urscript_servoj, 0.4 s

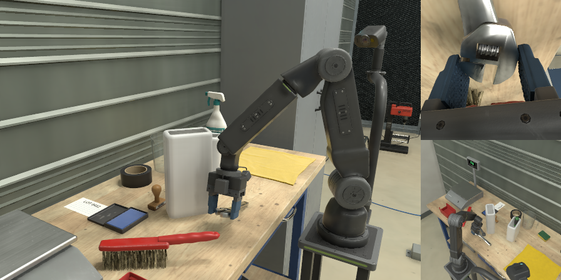R joints -26 9 127 22 40 -85, 292 141 62, -2 26 -96, -100 -8 0, 55. Camera -98 863 520, 49 -82 -29, -86 -52 1
servoj([-0.4514, 0.1559, 2.2190, 0.3893, 0.7062, -1.4903])
rq_move(105)

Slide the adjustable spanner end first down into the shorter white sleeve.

servoj([-0.0849, 0.0687, 2.1437, 0.7726, 1.0802, -1.9935])
rq_move(131)
